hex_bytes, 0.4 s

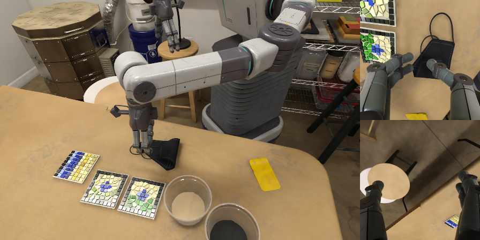R -72 346 796, 0 100 0, 48 0 -88, 126, tips 0 -75 146, 12 74 147, -12 74 147. L -119 486 403, 0 100 -8, 16 8 98, 23, tips 0 21 145, 12 -19 147, -12 -19 147. Camera 1310, -3 70 72, 100 5 0

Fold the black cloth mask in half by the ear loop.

8008008008008008000008008008008008008008008008007E980AA8B718811736E478007EF80A80081B810800807810
